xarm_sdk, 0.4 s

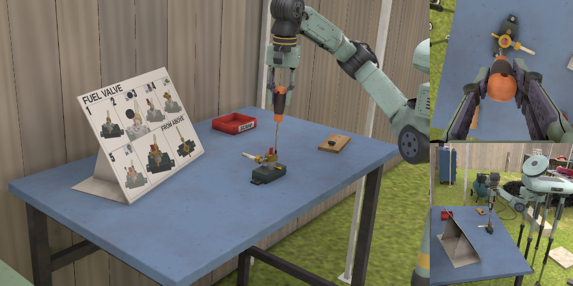R 561 222 236, 0 0 -100, 86 51 0, 32. Base. Camera -384 1311 631, 70 -63 -35, -66 -75 3
arm.set_servo_cartesian([561.0, 222.0, 236.5, 179.9, 0.2, 120.7])
arm.set_gripper_position(226)
base.move(0.0, 0.0, 0.0)

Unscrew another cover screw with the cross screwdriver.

arm.set_servo_cartesian([560.4, 222.3, 235.5, 179.7, 0.0, 167.5])
arm.set_gripper_position(0)
base.move(-0.1, 0.0, 0.0)
